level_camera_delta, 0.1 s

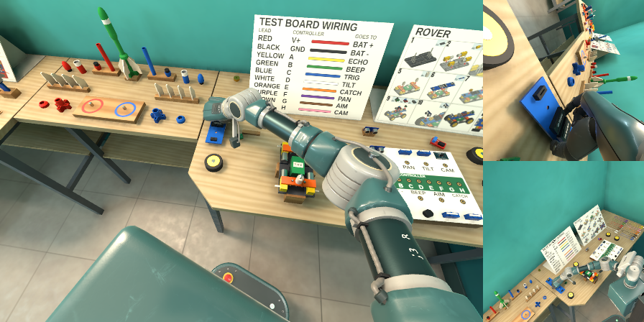R -81 567 523, 7 84 53, -99 0 15, 32, tips 15 15 124, 15 80 125, 7 44 66, -10 40 59, -21 40 54. Base. Head 28 58. Camera 1348, 0 85 52, 100 0 0

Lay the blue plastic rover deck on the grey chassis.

R501490499500500500480t502527494i503473494m500500498r500501498l500501498 B500500500
